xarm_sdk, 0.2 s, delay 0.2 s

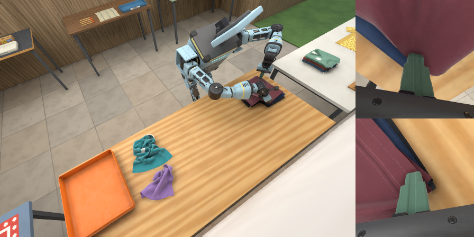R 610 157 853, 25 55 -80, 91 -41 1, 0. L 389 306 853, 0 0 -100, -84 -54 0, 0. Base. Camera 985 -817 1874, -52 24 -82, 52 85 -8
right.set_servo_cartesian([609.8, 157.4, 853.2, 179.6, -37.3, 65.8])
right.set_gripper_position(0)
left.set_servo_cartesian([388.9, 305.6, 852.9, 180.0, 0.0, -57.5])
left.set_gripper_position(0)
base.move(0.0, 0.0, 0.0)

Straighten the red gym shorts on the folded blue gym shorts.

right.set_servo_cartesian([609.6, 158.4, 852.2, 179.7, -37.2, 65.8])
left.set_servo_cartesian([394.8, 313.2, 852.9, 180.1, 0.0, -57.5])
left.set_gripper_position(1)
base.move(0.1, 0.0, 0.0)
